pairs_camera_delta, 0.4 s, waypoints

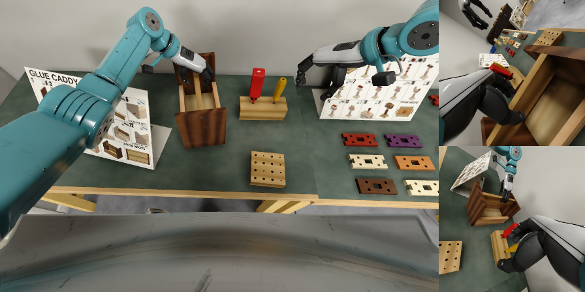R 240 -147 489, 0 47 88, -69 -64 35, 53, tips 15 13 124, 21 81 125, 4 81 125. L -77 -218 649, 1 28 96, -100 -4 2, 46, tips 15 -17 124, 21 -78 125, 4 -78 125. Base. Head 0 62. Camera 1481, 0 -47 -88

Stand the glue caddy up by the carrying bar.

R: position x=+0 y=+0 z=+0 thumb thumb_x=+0 thumb_y=-1 thumb_z=+0 index index_x=+0 index_y=+0 index_z=+0 middle middle_x=+0 middle_y=+0 middle_z=+0 | L: position x=+2 y=-4 z=-40 rotation rx=-0.3 ry=+0.0 rz=+0.0 grip=+11 thumb thumb_x=+0 thumb_y=+6 thumb_z=+0 index index_x=+0 index_y=-5 index_z=+0 middle middle_x=+0 middle_y=-5 middle_z=+0 | base forward=+0 left=+0 turn_left=+0.0
